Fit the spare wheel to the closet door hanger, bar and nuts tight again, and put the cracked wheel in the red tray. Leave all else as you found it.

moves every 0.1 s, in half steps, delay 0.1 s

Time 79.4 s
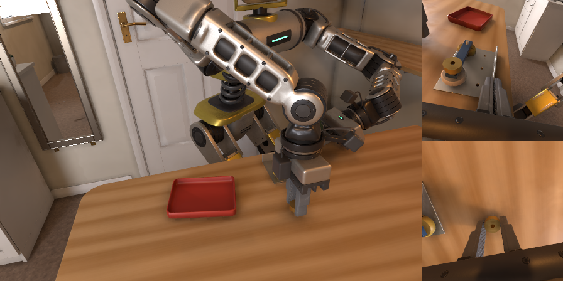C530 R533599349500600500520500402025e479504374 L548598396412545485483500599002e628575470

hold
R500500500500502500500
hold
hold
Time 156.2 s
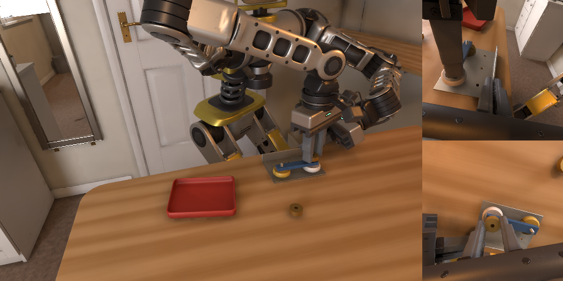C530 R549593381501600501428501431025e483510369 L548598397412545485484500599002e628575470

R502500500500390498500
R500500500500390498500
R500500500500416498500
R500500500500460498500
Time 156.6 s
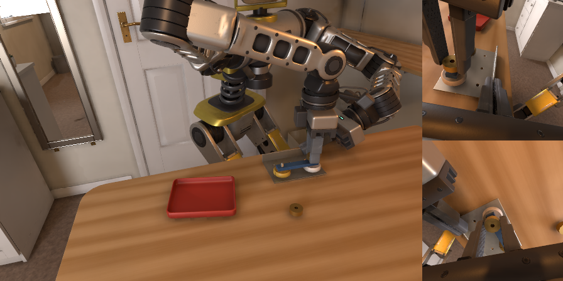C530 R549593381500600501503501400025e483512369 L548598397412545485483500599002e628575470

hold
hold
R500498500
R500496500
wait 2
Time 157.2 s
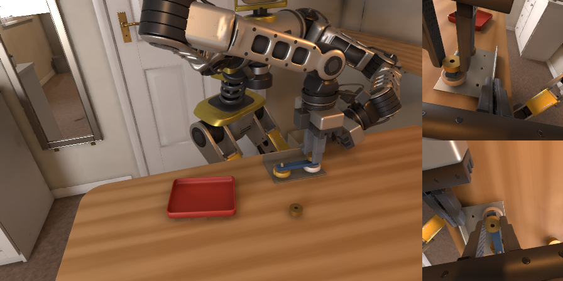C530 R549593381501600501521501402025e482513368 L548598396412545485483500599002e628575470

hold
R500498500
hold
hold
R500498500500500500515
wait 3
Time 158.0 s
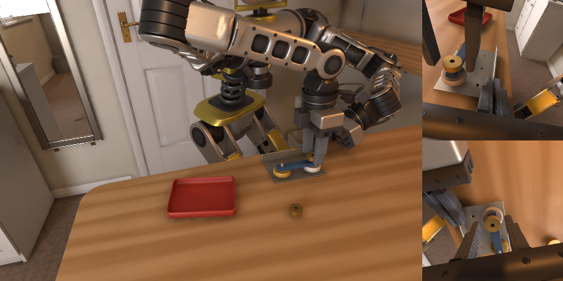C530 R549593381501600501521501402040e482513368 L548598396412545485483500599002e628575470

hold
R500502500500506500500
R500506500500512500500
R500504500500522500500
R500502502500536500500
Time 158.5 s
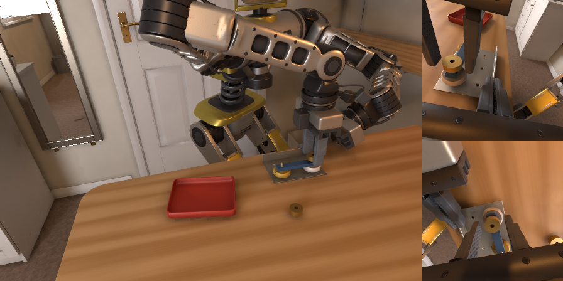C530 R549594381501600501514501401040e482513368 L548598396412545485483500599002e628575470

R500500502502562502500
R500500500502584502500e504490504
R500500498500594502500
R500500500500598502500
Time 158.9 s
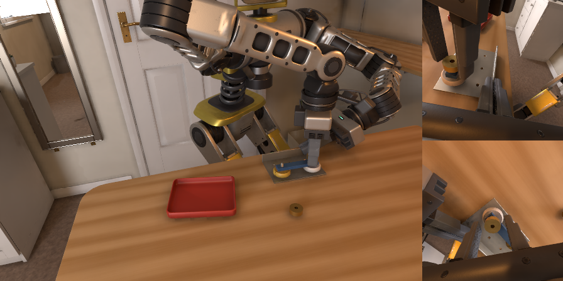C530 R549594381501600502463502407040e483511369 L548598396412545485483500599002e628575470

R500500500500598500500e504486506
R500500500502596500500
R500500500502596502500
R500500500500598502500
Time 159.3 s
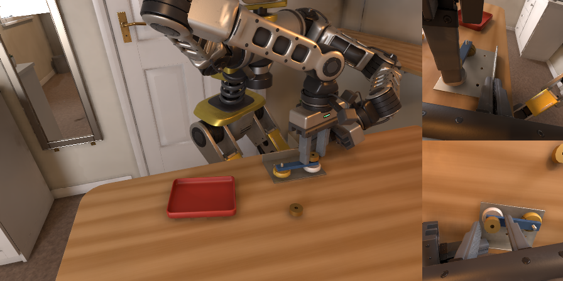C530 R549594381501600502410502457040e484507371 L548598396412545485483500599002e628575470

R500498500500598502500e504488506
R500500500502598502500e498504498
R500500500502598502500e500502500
R500500500500594500500
